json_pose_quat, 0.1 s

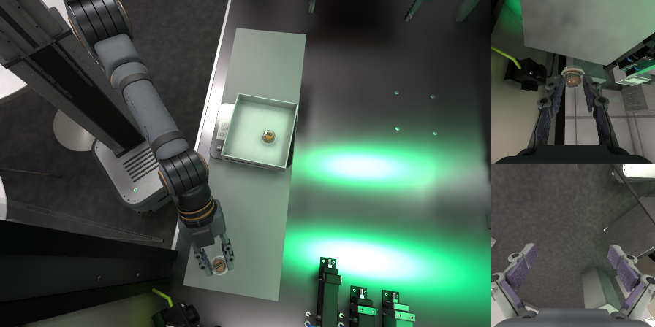R 395 -548 173, 0 0 -100, 0 100 0, 106. L 707 85 100, 58 -22 -78, 36 93 0, 32. Camera 755 146 717, -29 17 -94, 59 81 -3
{"right": {"position": [0.395, -0.548, 0.173], "rotation": [0.002, 0.000, -1.000, -0.001], "gripper": 0.106}, "left": {"position": [0.707, 0.085, 0.100], "rotation": [0.326, 0.174, 0.927, -0.060], "gripper": 0.032}}

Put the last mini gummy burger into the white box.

{"right": {"position": [0.394, -0.548, 0.174]}, "left": {"position": [0.676, 0.118, 0.099], "rotation": [0.329, 0.131, 0.934, -0.051], "gripper": 0.029}}
